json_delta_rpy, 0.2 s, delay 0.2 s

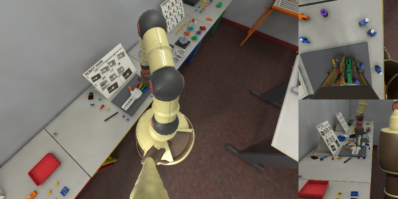R 402 -287 33, 0 0 -100, -100 5 0, 23. Camera 15 141 973, 26 -31 -91, -77 -64 0

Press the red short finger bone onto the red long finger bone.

{"arm": {"position": {"x": 1.0, "y": 0.8, "z": 15.0}}}
